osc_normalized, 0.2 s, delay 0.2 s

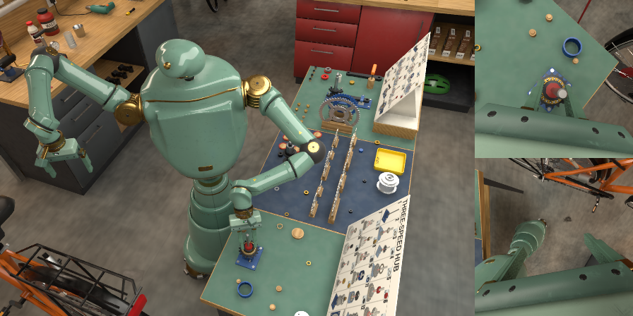R 306 -420 1271, 0 0 -100, 0 -100 0, 110. L 485 126 940, 50 1 -87, 1 -100 0, 37. Base. Camera 1166 89 2143, -68 3 -73, 13 99 -8

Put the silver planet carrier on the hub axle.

[0.000, 0.000, 0.000, 0.000, 0.000, 0.000, -1.00, 0.003, 0.000, 0.166, 0.000, 0.000, 0.000, 0.33, 0.000, 0.000, 0.000]
